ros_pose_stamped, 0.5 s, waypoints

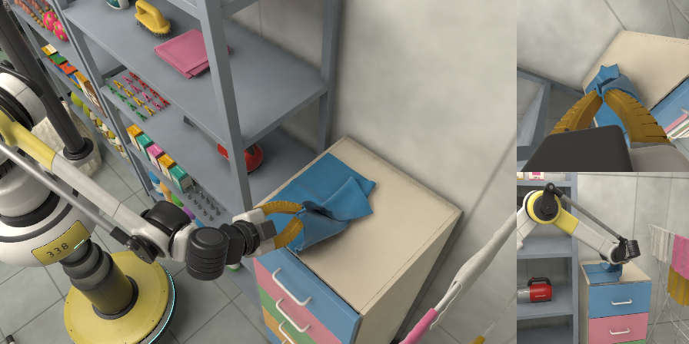R 658 442 1150, 0 88 -47, 76 -31 -58, 3. Camera 1016 84 1927, -51 37 -78, 67 74 -8
pose: {position: {x: 0.6583, y: 0.4420, z: 1.1497}, orientation: {x: -0.779, y: -0.355, z: -0.215, w: 0.469}}
gripper: {position: 0.0028}

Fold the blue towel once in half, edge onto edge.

pose: {position: {x: 0.6599, y: 0.4408, z: 1.1405}, orientation: {x: -0.777, y: -0.362, z: -0.215, w: 0.468}}
gripper: {position: 0.0046}
